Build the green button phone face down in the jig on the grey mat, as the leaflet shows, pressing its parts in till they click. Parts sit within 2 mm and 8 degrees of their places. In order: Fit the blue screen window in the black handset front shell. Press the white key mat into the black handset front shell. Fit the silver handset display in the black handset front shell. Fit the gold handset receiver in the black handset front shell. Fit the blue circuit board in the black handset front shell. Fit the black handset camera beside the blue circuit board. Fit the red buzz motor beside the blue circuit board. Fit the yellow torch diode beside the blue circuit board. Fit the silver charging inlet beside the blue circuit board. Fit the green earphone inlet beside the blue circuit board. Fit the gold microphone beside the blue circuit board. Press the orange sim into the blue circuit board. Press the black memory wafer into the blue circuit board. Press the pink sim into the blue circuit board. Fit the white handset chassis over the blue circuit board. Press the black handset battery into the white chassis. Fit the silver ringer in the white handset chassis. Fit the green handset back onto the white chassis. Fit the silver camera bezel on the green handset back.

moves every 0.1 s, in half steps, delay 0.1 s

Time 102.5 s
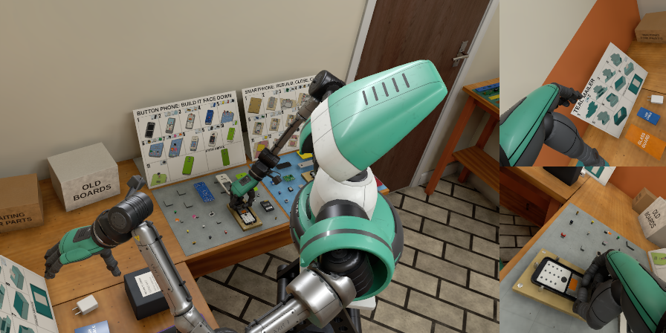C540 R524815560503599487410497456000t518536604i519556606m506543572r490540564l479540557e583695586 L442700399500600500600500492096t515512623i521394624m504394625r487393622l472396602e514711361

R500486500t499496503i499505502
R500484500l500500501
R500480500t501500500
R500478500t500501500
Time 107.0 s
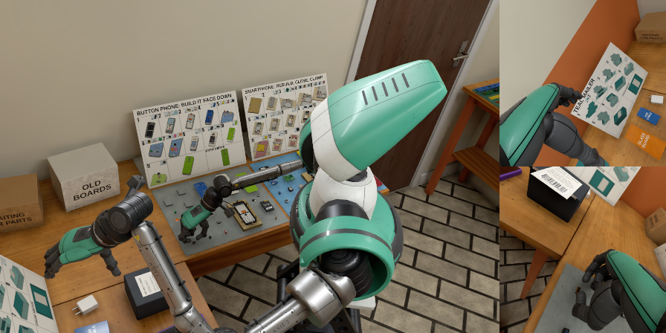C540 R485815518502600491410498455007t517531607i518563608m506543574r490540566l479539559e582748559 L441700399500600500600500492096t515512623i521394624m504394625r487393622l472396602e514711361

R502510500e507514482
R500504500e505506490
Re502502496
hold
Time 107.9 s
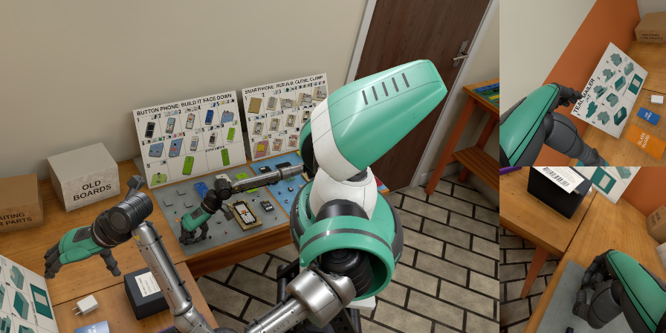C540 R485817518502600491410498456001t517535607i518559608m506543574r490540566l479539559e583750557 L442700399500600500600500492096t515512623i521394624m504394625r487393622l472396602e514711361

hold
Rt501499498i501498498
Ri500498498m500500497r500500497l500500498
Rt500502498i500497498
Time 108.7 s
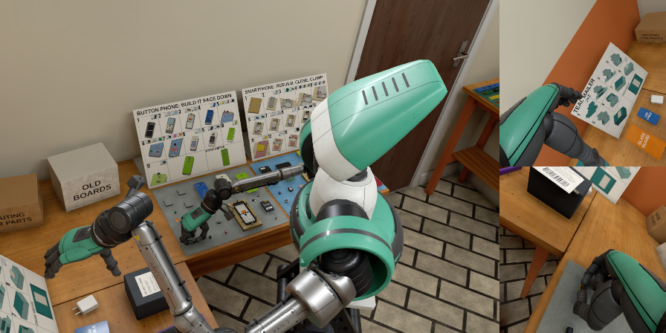C540 R485817518502600491410498456001t517534606i518557608m506543569r490540562l479540556e584750556 L442700399500600500600500492096t515512623i521394624m504394625r487393622l472396602e514711361

R500490500t501503499r500501498l500501498e507508486
R500486500e509506489
R502484498e509506491
R500486498e506504494
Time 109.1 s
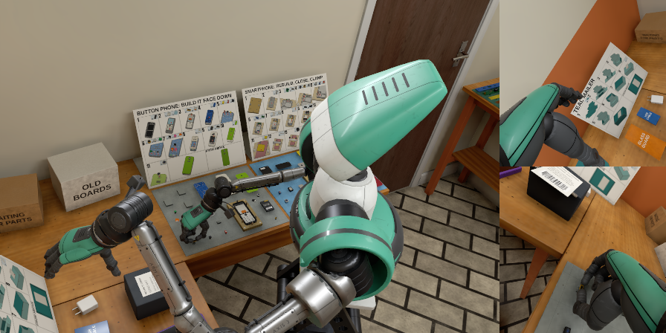C540 R485814518502600491410498456001t518534606i518557608m507543567r490541560l478541554e585752554 L442701399500600500600500492096t515512623i521394624m504394625r487393622l472396602e514711361

R500494500
hold
hold
R505484508e510502495
R513470517e523502494
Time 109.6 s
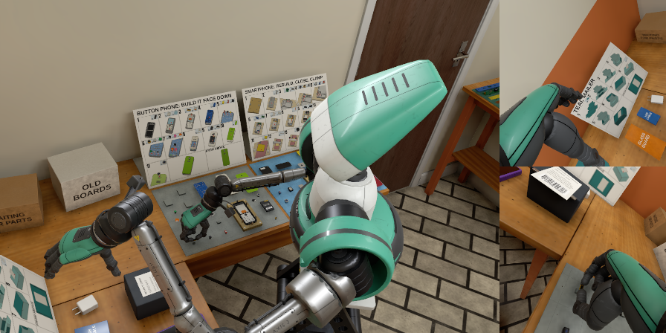C540 R485813518502600491410498456001t518534606i518557608m507543567r490541560l478541554e586752553 L442700399500600500600500492096t515512623i521394624m504394625r487393622l472396602e514711361

R528472534500498500500e534490506
R539482549e540476525
R549490566500498500500
R555494572
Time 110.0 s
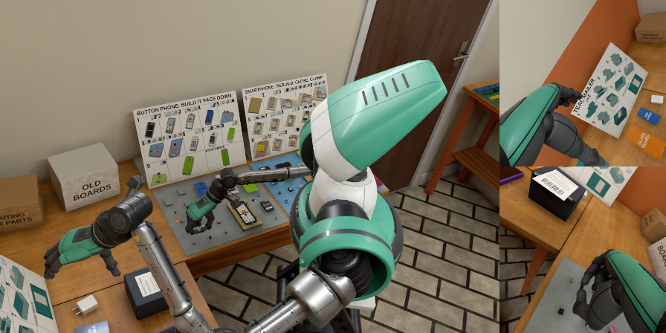C540 R491808526502600491411498455001t518534606i518557608m507543567r490541560l478541554e594748557 L442700399500600500600500492096t515512623i521394624m504394625r487393622l472396602e514711361

R559496576498498500500
R559498576
R558500578500498500500
R559502576
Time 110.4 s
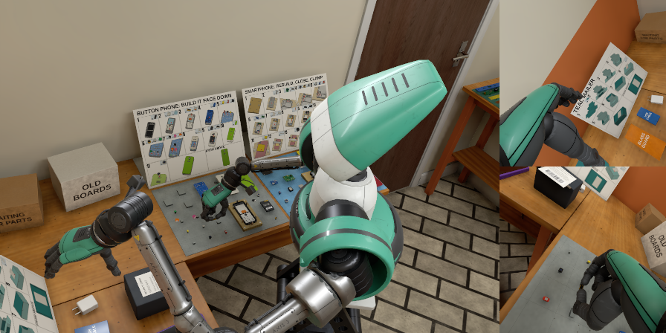C540 R503808542502600490411497454001t518534606i518557608m507543567r490541560l478541554e605739562 L442700399500600500600500492096t515512623i521394624m504394625r487393622l472396602e514711361

R559504576500498498500
R557506576500498498500
R551508570
R544512559500498500500
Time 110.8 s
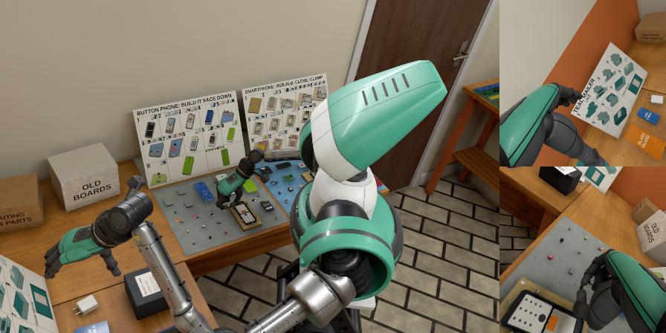C540 R515808558502600491412497453001t518534606i518557608m507543567r490541560l478541554e612734563 L442700399500600500600500492096t515512623i521394624m504394625r487393622l472396602e514711361

R533520543
R520524528
R509518513
hold
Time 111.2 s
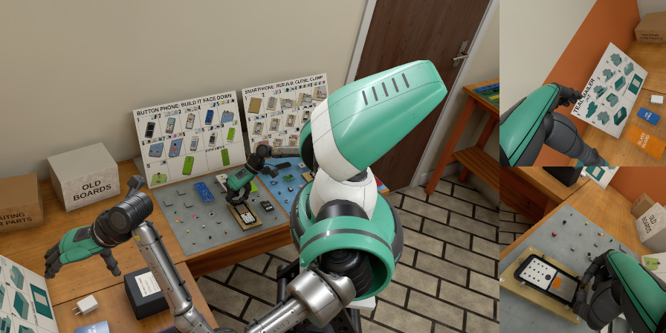C540 R521812566502600490412497452001t518534606i518557608m507543567r490541560l478541554e613734562 L442700399500600500600500492096t515512623i521394624m504394625r487393622l472396602e514711361

hold
hold
hold
R500500502
hold
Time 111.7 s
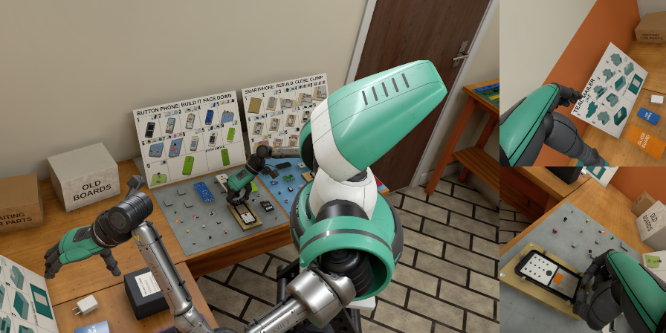C540 R521813566502600491412497452001t518534606i518557608m507543567r490541560l478541554e613734562 L442700399500600500600500492096t515512623i521394624m504394625r487393622l472396602e514711361

R500502502
R500504500
R500504500
R500504500
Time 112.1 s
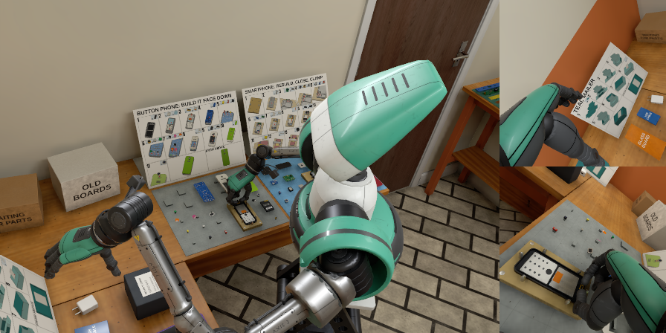C540 R521814566502600491412497452001t518534606i518557608m507543567r490541560l478541554e613734562 L442700399500600500600500492096t515512623i521394624m504394625r487393622l472396602e514711361

hold
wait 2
R500500498
R500502498500500498500
hold
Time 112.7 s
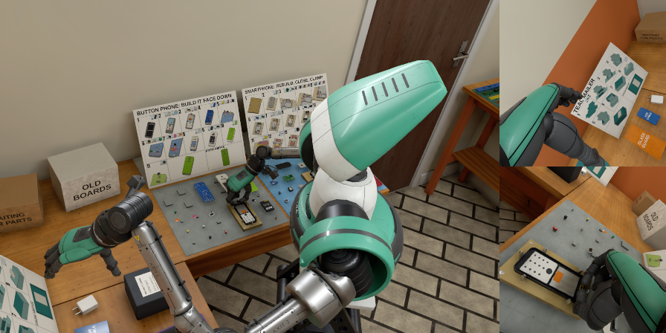C540 R521814566502600491412497452001t518534606i518557608m507543567r490541560l478541554e613735562 L442700399500600500600500492096t515512623i521394624m504394625r487393622l472396602e514711361

R500502500
hold
hold
hold
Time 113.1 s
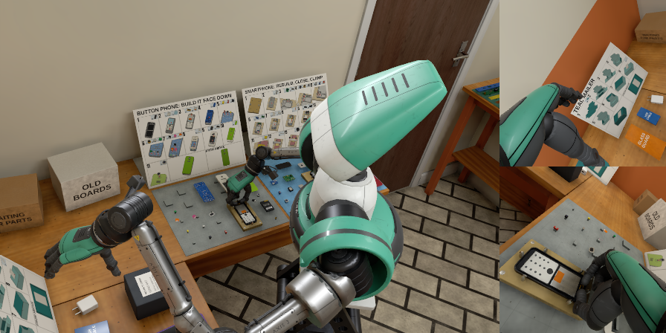C540 R521815566503600491412498452001t518534606i518557608m507543567r490541560l478541554e612735562 L442700399500600500600500492096t515512623i521394624m504394625r487393622l472396602e514711361

hold
R500500502t500502499
R500500502500500502500t500501500i500499500
Rt500499500i500501500
Rt500498500i500502500
Rt500497501i500503500
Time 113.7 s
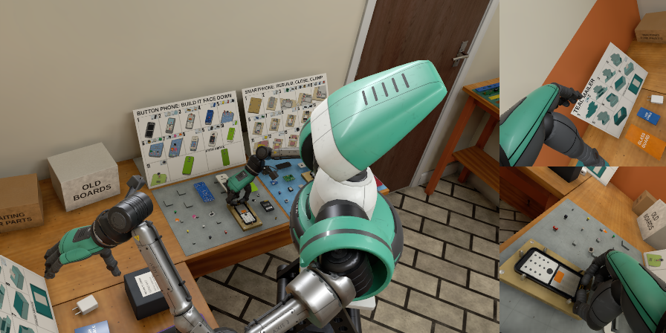C540 R521815566502600491412497452002t518534606i518558608m507543567r490541560l478541554e612735561 L442700399500600500600500492096t515512623i521394624m504394625r487393622l472396602e514711361

Rt500497500i500503500
Rt500496500i499503500
Rt500496501
Rt500497500
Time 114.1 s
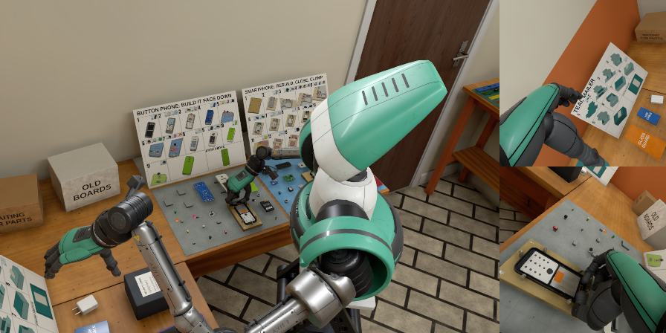C540 R521814566502600491412497452007t518530606i518561607m506543567r490541560l478541554e612735561 L442700399500600500600500492096t515512623i521394624m504394625r487393622l472396602e514711361

R500498500t500497501
R500494500
R500490500i500501500
R500488500t500501500i500502500m500500502r500500502l500500501
Rt500503500i500501500m500500504r500499503l500500502
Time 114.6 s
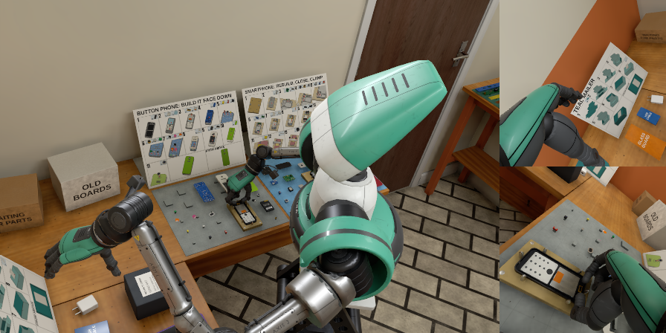C540 R521813566502600491412497452010t518528607i518562608m506543567r490541560l478541554e613734562 L442700399500600500600500492096t515512623i521394624m504394625r487393622l472396602e514711361

Rm500500505
Rm500500504r500499503l500500502
Rm500500503r500500502
Rt500502500i500497500r500500503l501498504
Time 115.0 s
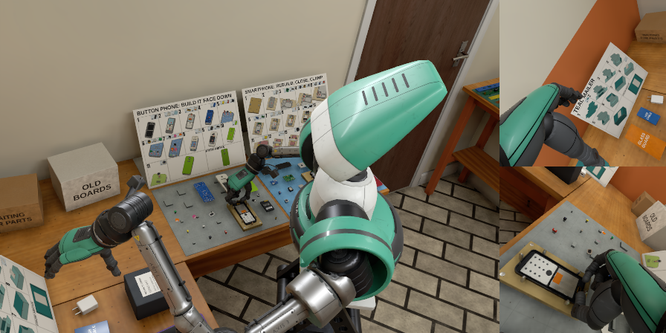C540 R521813566502600491412497452007t518531607i518563608m507543573r490540563l478541556e613734562 L442700399500600500600500492096t515512623i521394624m504394625r487393622l472396602e514711361

R500494502498504498500t500504500i501495500
R498490504494508496500t500504500l501499502
R500496502494508498500t500504500i501495500
R500508502i500495500
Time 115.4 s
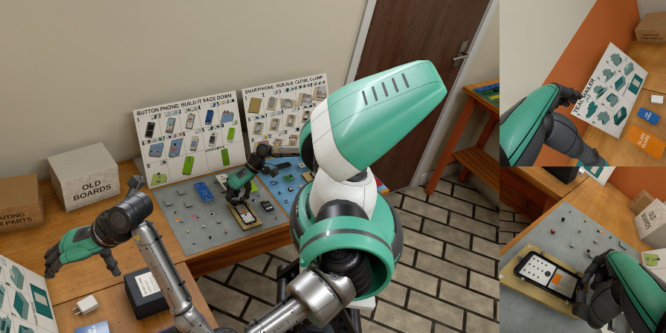C540 R521811566503599488411498455001t518534607i519558608m507543574r490540566l479539560e613734562 L442700399500600500600500492096t515512623i521394624m504394625r487393622l472396602e514711361

R500514500i500495500
R500512500t499502500i500495500
R500510500t500503500
R500508500
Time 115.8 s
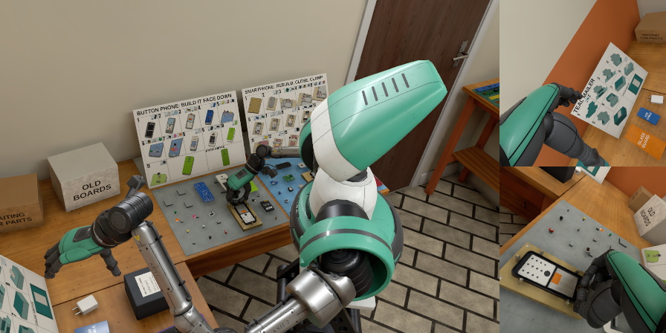C540 R521814566503599487410497456000t517537607i519552608m507543574r490540566l479539560e612735562 L442700399500600500600500492096t515512623i521394624m504394625r487393622l472396602e514711361

R500506500t500504500
R502508500t500505500
Rt500502499
R502506500500500498500t500505496i501494497m500500499r500501499l500500499
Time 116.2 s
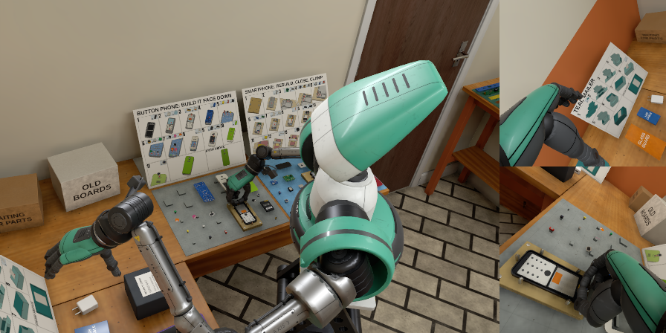C540 R521814566503599487410497456000t518540607i519552608m507543574r490540566l479539560e612735561 L442700399500600500600500492096t515512623i521394624m504394625r487393622l472396602e514711361

R500502500t501511492i502488493m500500497r500500497l500500497
R502496500t502516489i504485489l501500497
R500490500i503486490m500500497r500500497
R500484500i503486490m500500498l501500498
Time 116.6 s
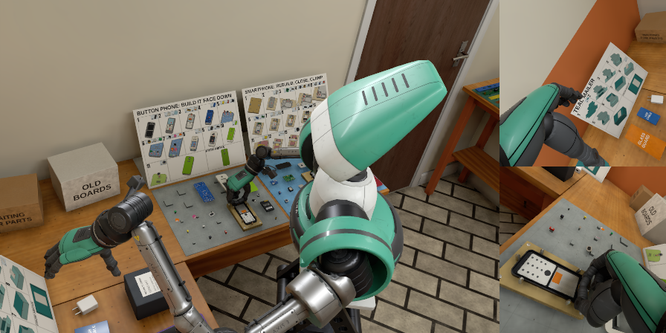C540 R521814566504599487410498456000t518540606i520550607m507543571r490540563l479539557e612735562 L441701399500600500600500492096t515512623i521394624m504394625r487393622l472396602e514711361

R500480500t501509495i502493494m500500499l500501500
R500478498t500496500i499508500m500500502r500500502l500500502
R500486500t499486500i498515500m500499503l500500503
R500494500t499484501i498518501m500500502l500499502
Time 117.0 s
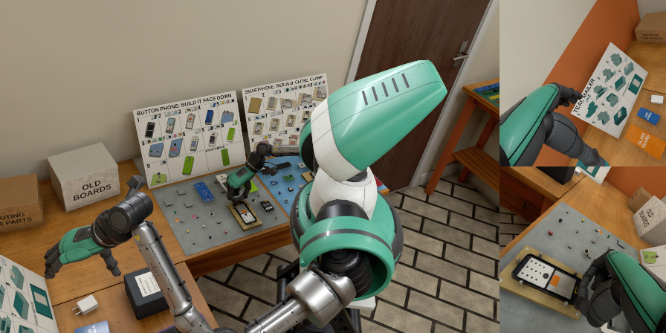C540 R521810566504599488410498456000t518539605i519553606m507543571r490540563l479539557e614733562 L442700399500600500600500492096t515512623i521394624m504394625r487393622l472396602e514711361

Ri498514501m499500502r500500502l500500502
Rm499501502
Rt500503500i500496500
R500506500t501505500i501495500
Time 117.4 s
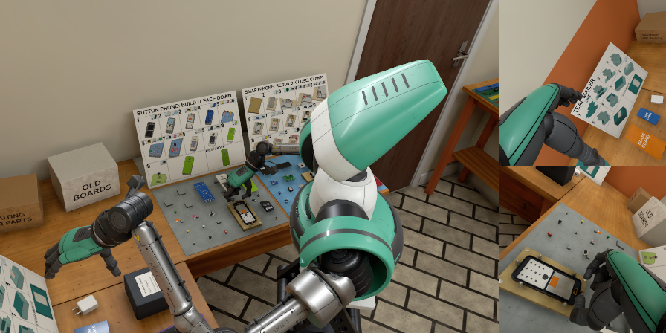C540 R521810566504599488410498456017t517525606i517570607m506543574r490540566l479539559e613733562 L442700399500600500600500492096t515512623i521394624m504394625r487393622l472396602e514711361

R502512500
R502514500t500503500i500495500
R502514500i500495500
R500512500t500501500i500495500
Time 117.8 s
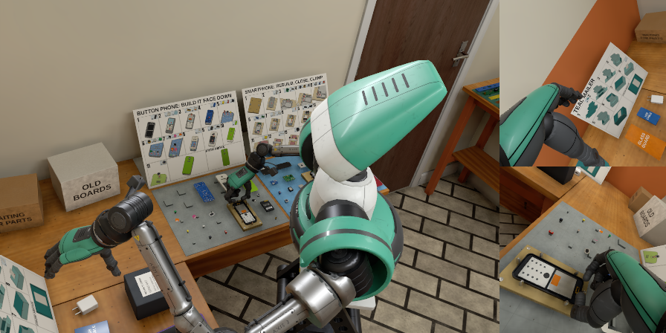C540 R521812566504599487410498456008t518530606i518564608m506543574r490540566l479539560e613734562 L442700399500600500600500492096t515512623i521394624m504394625r487393622l472396602e514711361

R500510500t500502500i501495500
R500508500t500503500i500495500
R500508500t500504500i501495500
Ri500495500
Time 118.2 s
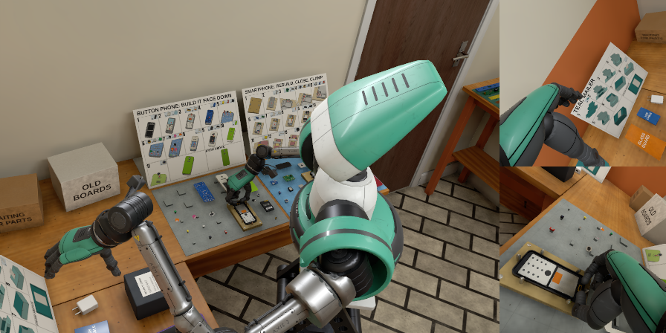C540 R521814566503599487410498456003t517533607i518558608m506543574r490540566l479539560e612735562 L442700399500600500600500492096t515512623i521394624m504394625r487393622l472396602e514711361

Rt500503500i501495500
Rt500498500i500495500
R504504502t500502498i500498498
Rt501509495i502492495m500500498r500501498l500500498
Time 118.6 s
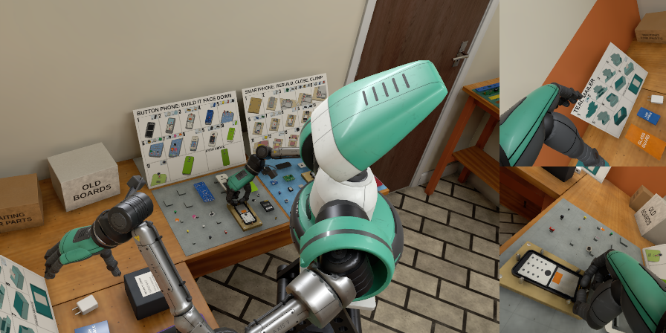C540 R521815566503599488410498456000t518534606i519553608m506543574r490540566l479539560e612735562 L442700399500600500600500492096t515512623i521394624m504394625r487393622l472396602e514711361

Rt502515492i503488491m500500497r500500497l501500497
Rt501511495i501491495
R496500500t501510495i500493496m501500497r500500497l501501497
R496500498t501511494i501491494m501500497r500500497
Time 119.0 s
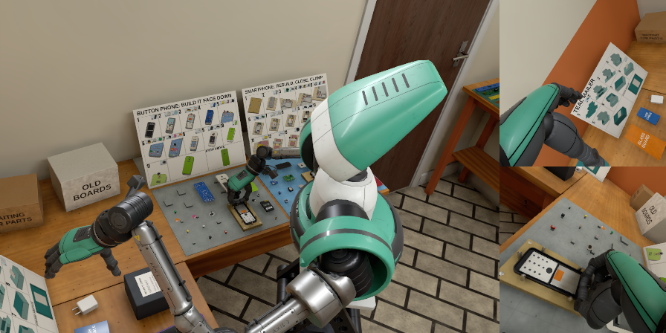C540 R522815567504599487410498456000t518538604i520549605m506543571r490540563l479539557e612735562 L442700399500600500600500492096t515512623i521394624m504394625r487393622l472396602e514711361

Rt502513493i502490493m500500497l500500498
Rm500500497r500500497l500500498
Rt502516492i502487492m500500497l500500498
Rm500500497r500501497l500501498
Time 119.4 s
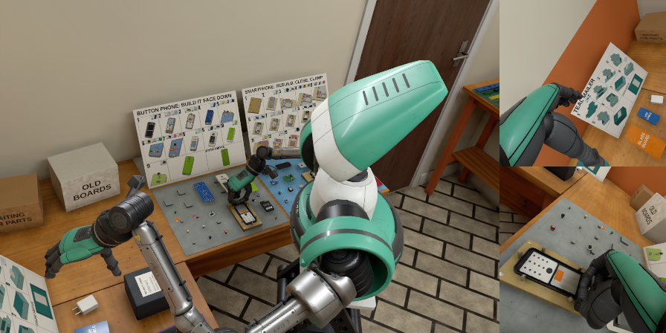C540 R522815567504599488410498456000t518538605i520549606m506544567r490540560l479540554e612735562 L442700399500600500600500492096t515512623i521394624m504394625r487393622l472396602e514711361

R498502498t502517491i503487491m500500497l500501498
R498504498t502518490i503487490
Rm500501498r499501499
Rl500501499
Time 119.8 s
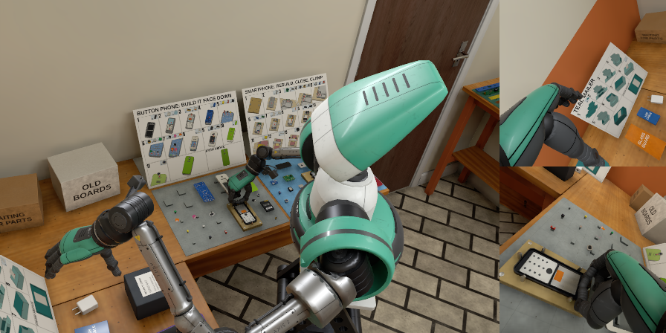C540 R522815567503599488410498456000t517538605i520548607m507544564r490541557l479541552e612735562 L442700399500600500600500492096t515512623i521394624m504394625r487393622l472396602e514711361

Rm500501499
R496500500r500501499
R496494500
R496488498r500502499
R496484498
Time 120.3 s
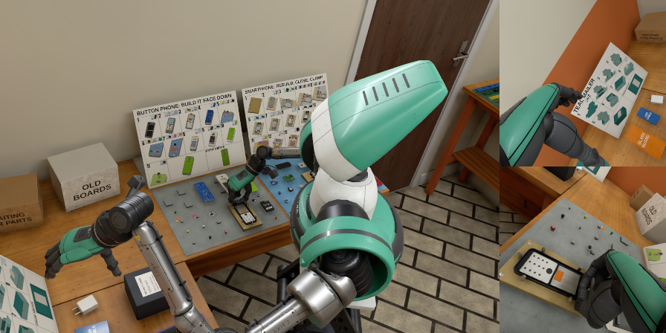C540 R521814567504599488410498456000t517539606i520548607m507545563r490542556l478542551e613734562 L442700399500600500600500492096t515512623i521394624m504394625r487393622l472396602e514711361

R498480498t502510495i502494494m500500502r500500502l500499501
R500478500t501497500i499509500m500500504r500499503l501499503
R500484500t500487500i498517501m500497508r500498506l501497506
R500494500t499485501i497520501m500499509l501498507
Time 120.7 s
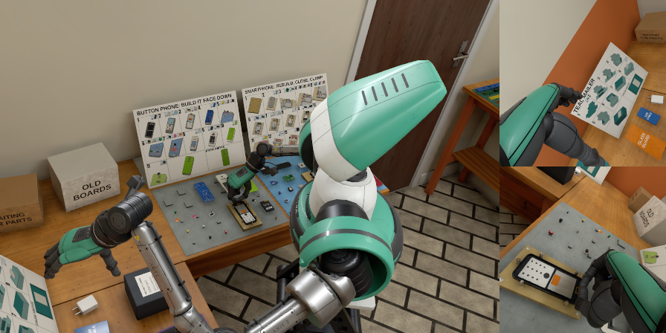C540 R521810567504599488410498456000t518539605i519553606m507545566r490542558l478541553e614733562 L441700399500600500600500492096t515512623i521394624m504394625r487393622l472396602e514711361

Rt499488501
Rt499494500i499506500r500500502
Rt501503500i501496500r500499504
R500496498502500502500i501495500l500500501
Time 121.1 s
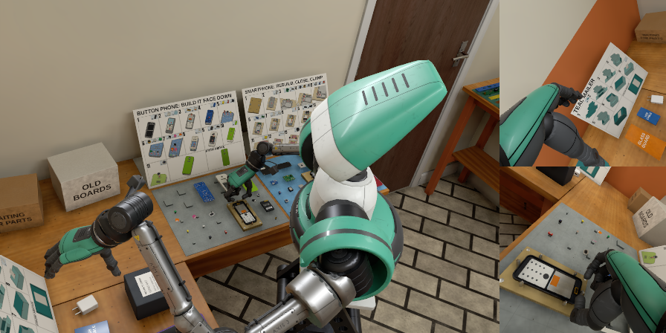C540 R521810567504599487410498456017t517524606i517570608m507544574r490541563l479539559e614733563 L442700399500600500600500492096t515512623i521394624m504394625r487393622l472396602e514711361

R500494498506500504500i501495500
R500492498508500505500t500503500i500495500
R500494498506500502500i500495500
R500502498i500495500
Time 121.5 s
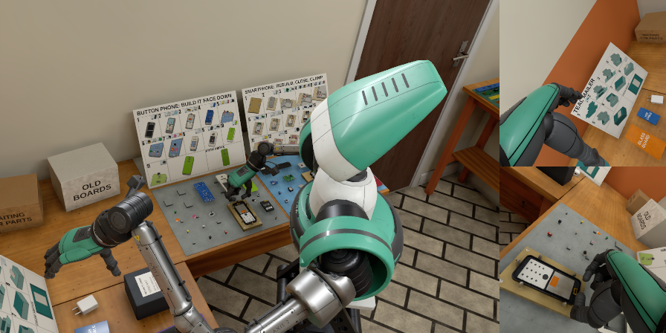C540 R521809566501600491410497456009t518530606i518563608m507544574r490540566l479539560e615732562 L442700399500600500600500492096t515512623i521394624m504394625r487393622l472396602e514711361

R500512500502500500500t500502500i501495500
R500518500t500503500i501495500
R500518500t500504500i501495500
R502518500t500504500i500495500
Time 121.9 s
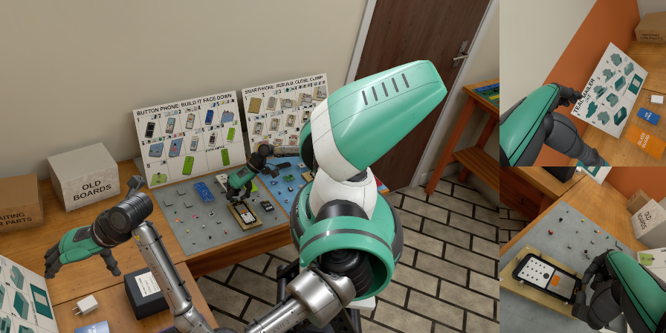C540 R521811566501600492410498456003t518532606i519557608m507544574r490540566l479539560e615733561 L442700399500600500600500492096t515512623i521394624m504394625r487393622l472396602e514711361

R502516500t500504500i500495500
R500512500t500503500
R500508500t500503500
R500508500t500503500
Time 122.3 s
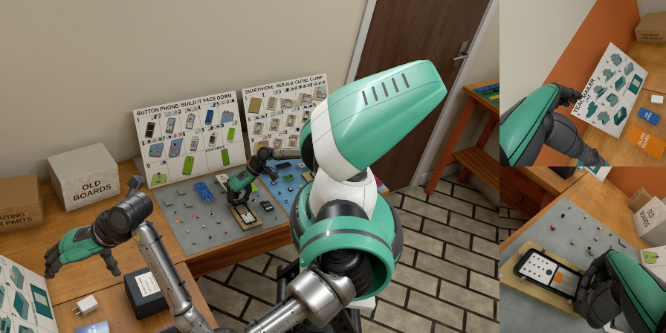C540 R521814566501600492410498456000t518536607i519552608m507544574r490540566l479539560e614734561 L442700399500600500600500492096t515512623i521394624m504394625r487393622l472396602e514711361

R500508500t500504500
R502508500
Rt500504500
R500500500t500501500
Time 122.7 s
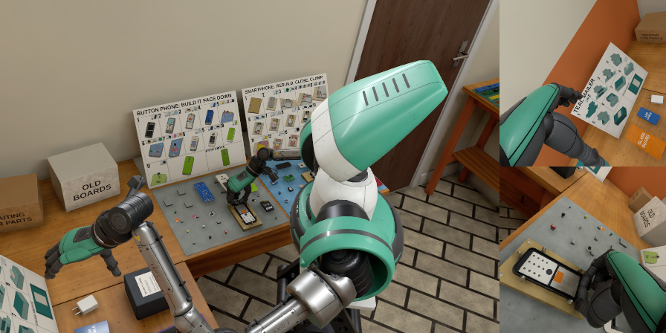C540 R521815566501600493410497456000t518539606i519551608m507544574r490540566l479539560e614734561 L442700399500600500600500492096t515512623i521394624m504394625r487393622l472396602e514711361

R500494500t501505497i501494497m500500499r500500499l500500499
R500488500t502511493i503488493m500500497r500500497l501500497
R500484500t502514491i503486490r500500498l501500498
R500480498t501507495i501494495m500500499
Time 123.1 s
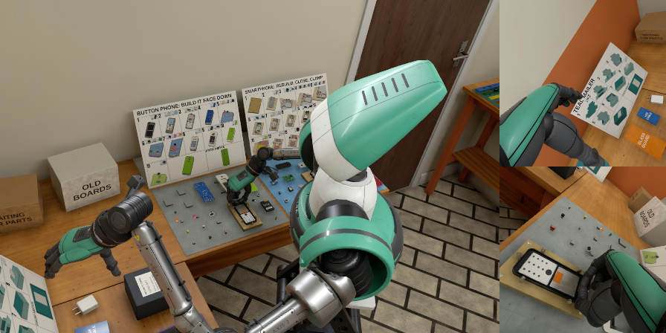C540 R521813566501600492410498456000t518540606i519550607m507544572r490540564l479539558e615733561 L441700399500600500600500492096t515512623i521394624m504394625r487393622l472396602e514711361

R500478500t500495499i499509499m499500502r500500501l500500501
R500486500t499485500i498515500m499500503r500500502l500500502
Rt499484502i497517502
R500500500t500490501i498513502
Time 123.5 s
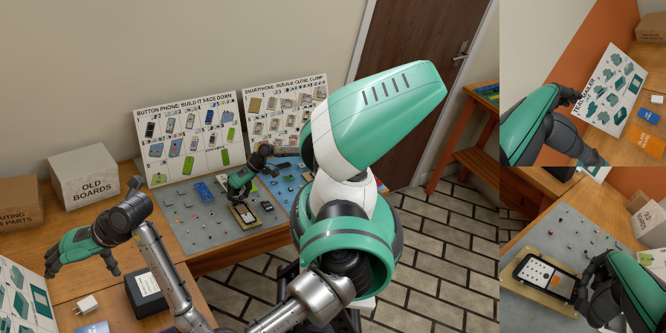C540 R521810566501600493410498456005t517532606i519561607m506544573r490540565l479539559e615732562 L442700399500600500600500492096t515512623i521394624m504394625r487393622l472396602e514711361

Rt500495500
Ri499503500
R498498500t499497500i499502499
R492498503t498492501i499507500
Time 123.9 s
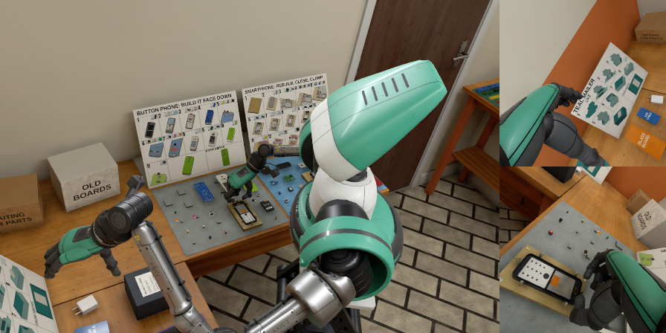C540 R521810566501600492410498456018t517524606i517570608m506544574r490540566l479539559e615732562 L442700399500600500600500492096t515512623i521394624m504394625r487393622l472396602e514711361

R481496511t499491501i499508500
R464498519498498498500
R446500524
R432500531498496498500
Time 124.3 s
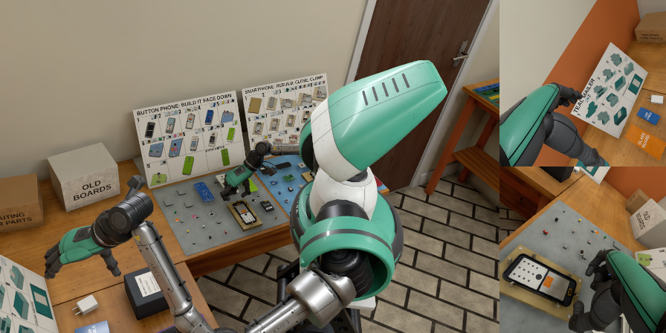C540 R516810569502600492411498455030t516515607i516578608m506544574r490540566l479539559e608734565 L442700399500600500600500492096t515512623i521394624m504394625r487393622l472396602e514711361

R425498535
R421498538500498500500
R423500534500498498500
R429502533500496498500
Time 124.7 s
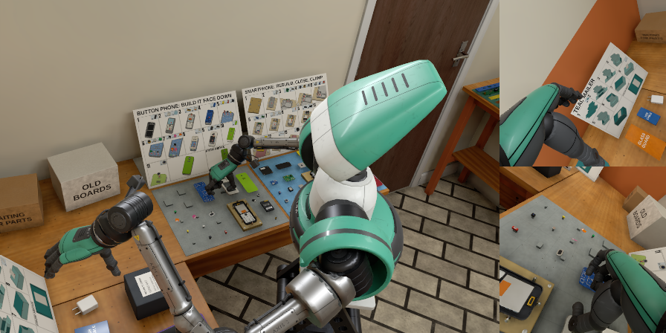C540 R500810576503600491412499453031t516515607i516578608m506544574r490540566l479539559e591736570 L441700399500600500600500492096t515512623i521394624m504394625r487393622l472396602e514711361

R442506528
R458514519500498500500
R475520510
R490514503500500500500
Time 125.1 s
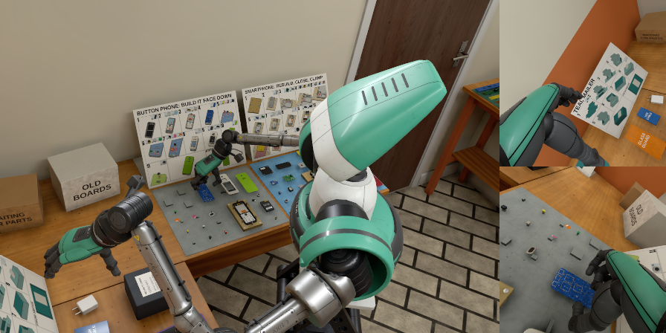C540 R489812580505599490413500451031t516515607i516578608m506544574r490540566l479539559e579739569 L441700399500600500600500492096t515512623i521394624m504394625r487393622l472396602e514711361

hold
hold
R500512500
R500522500
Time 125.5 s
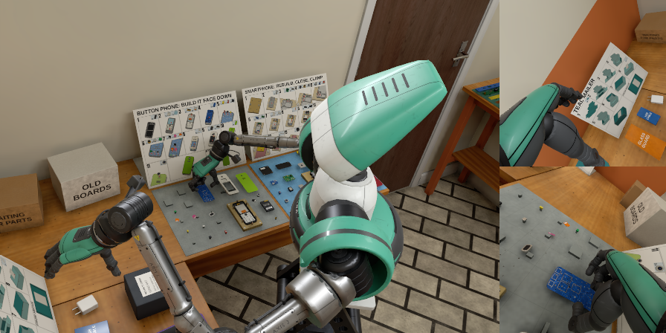C540 R489814581505599490413500451031t516515607i516578608m506544574r490540566l479539559e578739569 L442700399500600500600500492096t515512623i521394624m504394625r487393622l472396602e514711361

R500522498
R500512498
hold
hold
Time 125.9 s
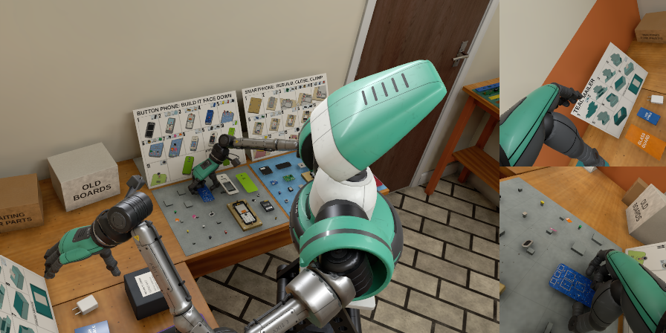C540 R488817580505599490413500452031t516515607i516578608m506544574r490540566l479539559e577740568 L442700399500600500600500492096t515512623i521394624m504394625r487393622l472396602e514711361

hold
Rt500505499i500495500
hold
Ri501495500
Rt501504500i501495500
